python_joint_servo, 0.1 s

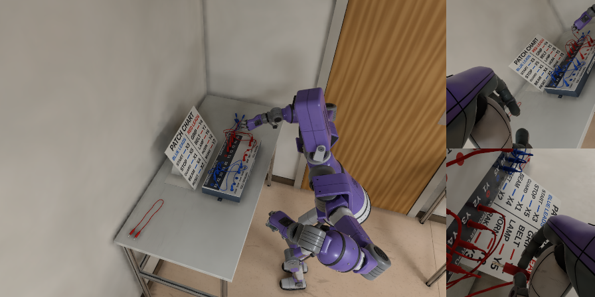R joints 136 123 -119 128 60 -18 -59, 414 -475 186, 73 -54 -42, 60 80 0, 1, tips 18 34 106, 19 55 108, 7 45 63, -10 43 56. L joints 100 111 -39 105 145 -86 -40, 290 381 419, 16 -21 -96, -58 77 -26, 10, tips 17 -29 106, 18 -65 107, 6 -43 74, -10 -40 66. Torso joints 441. Base. Camera 448 1031 1466, 4 -71 -70, -100 -5 -1
right.servo_j([2.366, 2.154, -2.077, 2.233, 1.042, -0.319, -1.034])
right.gripper.move(0.001)
right.move_thumb(0.018, 0.034, 0.106)
right.move_index(0.019, 0.055, 0.108)
right.move_middle(0.007, 0.045, 0.063)
right.move_ring(-0.010, 0.043, 0.056)
left.servo_j([1.753, 1.935, -0.681, 1.836, 2.534, -1.501, -0.698])
left.gripper.move(0.010)
left.move_thumb(0.017, -0.029, 0.106)
left.move_index(0.018, -0.065, 0.107)
left.move_middle(0.006, -0.043, 0.074)
left.move_ring(-0.010, -0.040, 0.066)
torso.move(0.441)
base.move(0.000, 0.000, 0.000)

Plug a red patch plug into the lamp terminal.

right.servo_j([2.364, 2.152, -2.076, 2.230, 1.046, -0.316, -1.036])
right.gripper.move(0.000)
right.move_thumb(0.018, 0.039, 0.104)
right.move_index(0.020, 0.050, 0.105)
left.servo_j([1.753, 1.934, -0.679, 1.838, 2.533, -1.500, -0.695])
left.gripper.move(0.011)
left.move_thumb(0.017, -0.029, 0.107)
left.move_index(0.017, -0.065, 0.107)
base.move(-0.011, 0.026, 0.000)
